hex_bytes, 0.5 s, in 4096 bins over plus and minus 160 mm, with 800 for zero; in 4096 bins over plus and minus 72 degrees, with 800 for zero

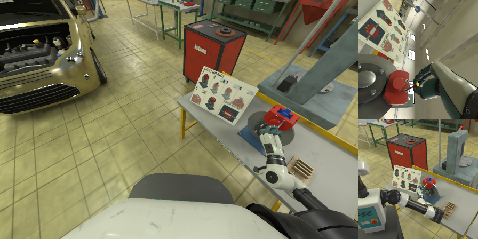R 459 497 293, 75 2 66, -62 -35 71, 3, tips 15 38 124, 23 55 125, 6 57 126, -10 43 56, -22 42 51. Base. Camera 1508, 0 81 59, 100 0 0

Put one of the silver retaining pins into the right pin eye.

7F57EE944800800800FFF800800800800800800800800800800800800800800800800800800
